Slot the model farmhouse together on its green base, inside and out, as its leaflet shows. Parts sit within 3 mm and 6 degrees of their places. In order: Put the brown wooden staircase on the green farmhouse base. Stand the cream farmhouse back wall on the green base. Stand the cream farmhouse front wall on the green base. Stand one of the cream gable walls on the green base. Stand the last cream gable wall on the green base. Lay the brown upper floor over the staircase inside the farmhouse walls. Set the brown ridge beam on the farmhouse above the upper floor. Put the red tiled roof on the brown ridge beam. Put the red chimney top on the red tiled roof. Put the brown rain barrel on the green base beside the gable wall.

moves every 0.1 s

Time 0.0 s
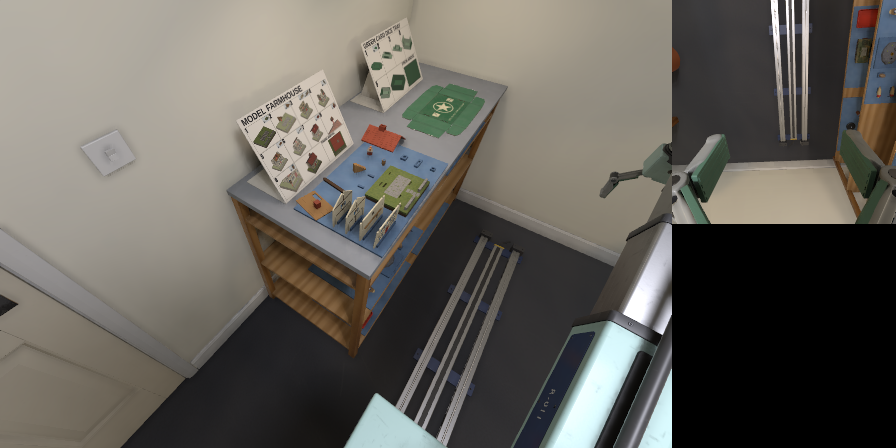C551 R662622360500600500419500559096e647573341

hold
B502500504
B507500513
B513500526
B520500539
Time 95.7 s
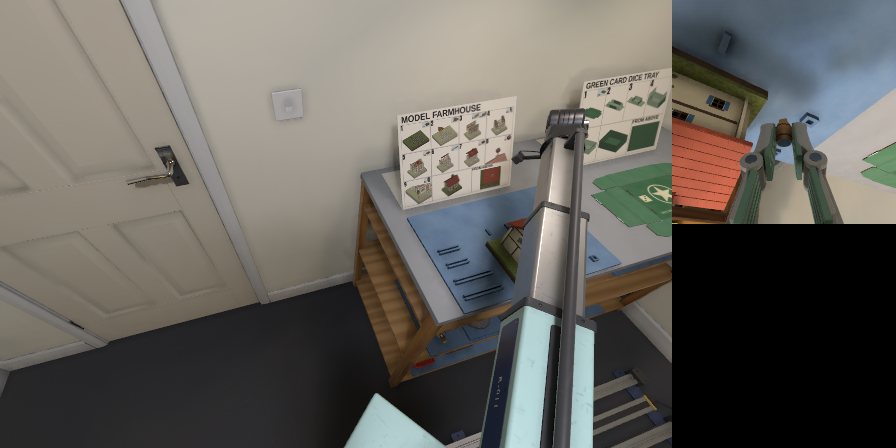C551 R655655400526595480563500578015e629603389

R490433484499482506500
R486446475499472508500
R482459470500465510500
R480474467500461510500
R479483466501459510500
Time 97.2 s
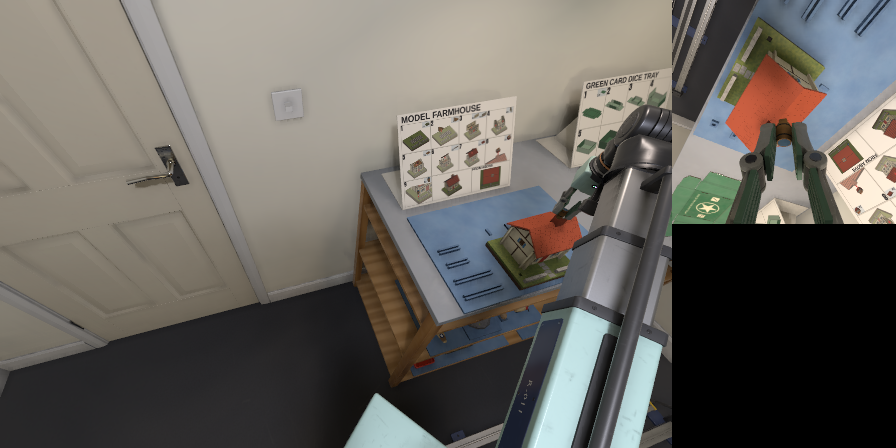C551 R629627360505598518416494554015e614579330

R477507463508459496500
R478514464508460496500
R482529469508465495500
R486543474507471495500
R492560482505481497500
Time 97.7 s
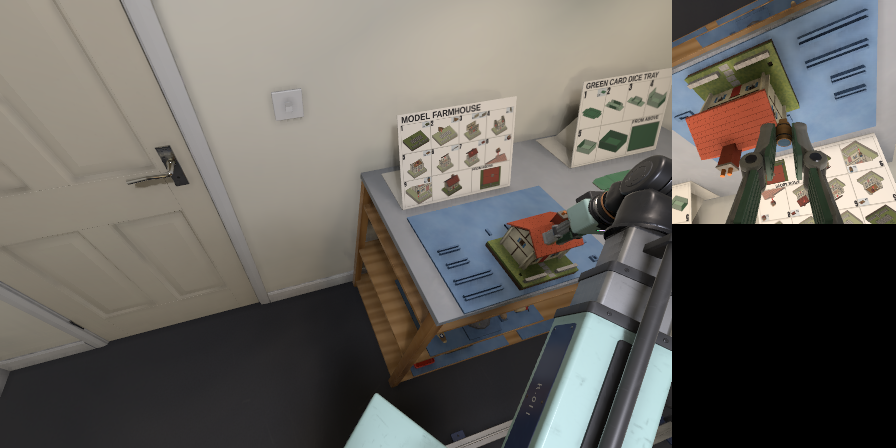C551 R620635345498595530400498500015e608589309

R496571488502489498500
R499573494
R501567499
R507552507
R513537514
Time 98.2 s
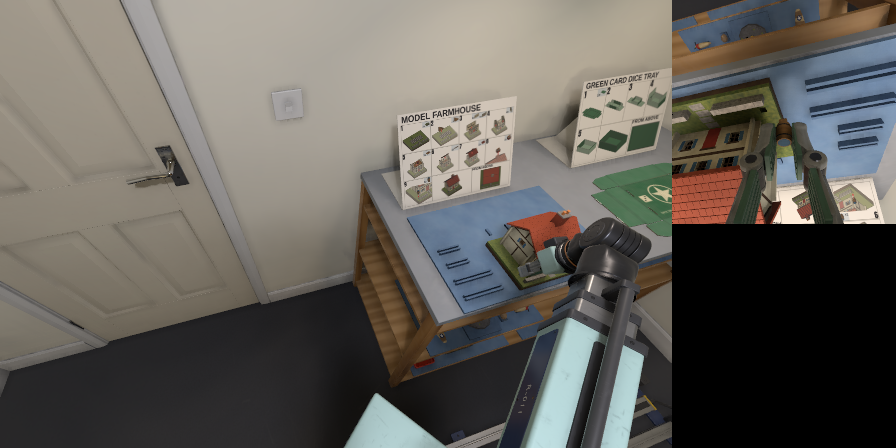C551 R620665343496595532400499491015e608613305

R516523516500500500500
R515515514
R511508510
R507504507
hold
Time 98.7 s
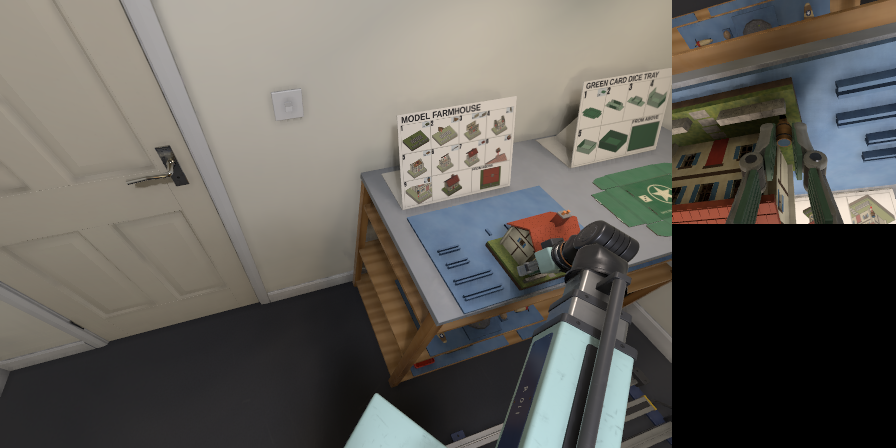C551 R625672348496595532400499490015e613619310

hold
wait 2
R499501500502499500500
R499502500
R499504500502499500500
R500505500
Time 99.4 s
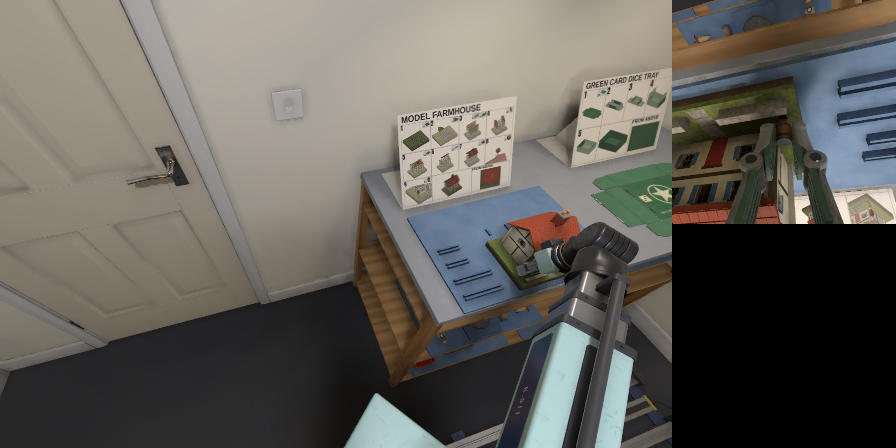C551 R625672349496594534401499490015e613620310

R500505500
R500505500
R500505500
R500505500
R500505500
